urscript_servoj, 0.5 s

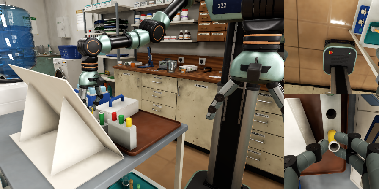R joints 40 17 42 13 -81 -8, 608 -405 948, 5 0 -100, 100 -8 5, 5, tips 0 -11 145, 12 12 146, -12 9 146. L joints 42 -12 57 -9 -100 96, 619 131 1038, 0 0 -100, 0 -100 0, 126, tips 0 75 145, 12 -74 147, -12 -74 147. Torso joints 915. Base. Camera 1034 164 1201, -77 -57 -28, -60 80 0
servoj([0.7031, 0.2922, 0.7303, 0.2326, -1.4051, -0.1344]) # right
rq_move(245) # right
set_thumb([0.000, -0.011, 0.145]) # right
set_index([0.012, 0.012, 0.146]) # right
set_middle([-0.012, 0.009, 0.146]) # right
servoj([0.7288, -0.2075, 1.0017, -0.1576, -1.7382, 1.6841]) # left
rq_move(0) # left
set_thumb([0.000, 0.075, 0.145]) # left
set_index([0.012, -0.074, 0.147]) # left
set_middle([-0.012, -0.074, 0.147]) # left
set_torso([0.915])
set_base([0.000, 0.000, 0.0000])

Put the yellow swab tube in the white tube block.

servoj([0.6270, 0.3916, 1.1335, 0.3269, -1.7299, -0.0723]) # right
rq_move(255) # right
set_thumb([0.000, -0.004, 0.142]) # right
set_index([0.012, 0.005, 0.144]) # right
set_middle([-0.012, 0.005, 0.144]) # right
servoj([0.7288, -0.2084, 1.0020, -0.1587, -1.7385, 1.6845]) # left
set_base([0.000, 0.000, 0.0003])
